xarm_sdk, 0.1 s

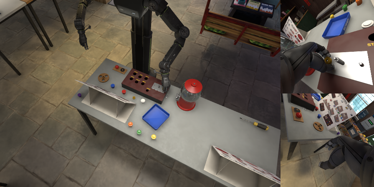R 396 -298 953, 0 0 -100, 76 65 0, 50, tips 13 8 104, 20 71 106, 5 71 105, -8 34 56, -18 33 50. L 438 502 875, 1 0 -100, -77 -64 0, 25, tips 15 -21 105, 21 -58 105, 5 -59 105, -8 -34 50, -18 -34 45. Base. Camera 1252 720 2090, -47 -25 -84, -48 88 0
right.set_servo_cartesian([396.3, -297.6, 952.8, -179.9, -0.1, 130.2])
right.set_gripper_position(523)
right.move_thumb(12.6, 8.3, 104.1)
right.move_index(19.9, 70.5, 105.6)
right.move_middle(5.2, 70.5, 105.1)
right.move_ring(-8.0, 34.0, 55.6)
right.move_little(-18.0, 32.9, 50.0)
left.set_servo_cartesian([438.2, 502.1, 874.5, -179.9, -0.4, -50.3])
left.set_gripper_position(263)
left.move_thumb(14.7, -20.7, 104.6)
left.move_index(20.7, -57.5, 105.3)
left.move_middle(4.8, -59.0, 105.2)
left.move_ring(-8.0, -33.7, 49.6)
left.move_little(-17.9, -33.6, 44.8)
base.move(0.0, 0.0, 0.0)

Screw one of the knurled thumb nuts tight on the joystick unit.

right.set_servo_cartesian([396.5, -297.6, 952.7, -179.9, -0.2, 130.3])
right.set_gripper_position(531)
right.move_thumb(12.6, 7.4, 104.9)
right.move_index(19.8, 70.7, 105.6)
right.move_middle(5.2, 70.3, 104.9)
right.move_ring(-8.0, 34.0, 55.7)
right.move_little(-17.8, 32.9, 50.1)
left.set_servo_cartesian([437.1, 504.4, 874.9, -178.8, -0.1, -38.3])
left.set_gripper_position(57)
left.move_thumb(13.7, -30.7, 102.6)
left.move_index(19.7, -52.5, 104.3)
left.move_middle(4.8, -54.0, 104.2)
left.move_ring(-8.0, -33.8, 53.6)
left.move_little(-17.9, -33.6, 48.8)
base.move(0.0, 0.1, 0.0)
